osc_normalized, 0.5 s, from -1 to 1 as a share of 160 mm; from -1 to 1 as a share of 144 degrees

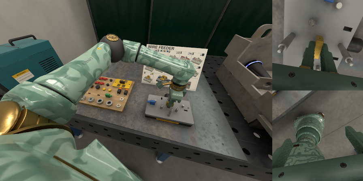R 335 -195 333, 0 0 -100, 0 -100 0, 110. L 517 72 90, 0 0 -100, 93 36 0, 13. Base. Head 35 44. Camera 146 47 495, 59 41 -70, 57 -82 0

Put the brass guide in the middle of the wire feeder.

[0.000, 0.000, 0.000, 0.000, 0.000, 0.000, -1.00, -0.010, 0.002, -0.107, 0.000, 0.000, 0.000, 0.88, 0.000, 0.000, 0.000, 0.000, 0.000]
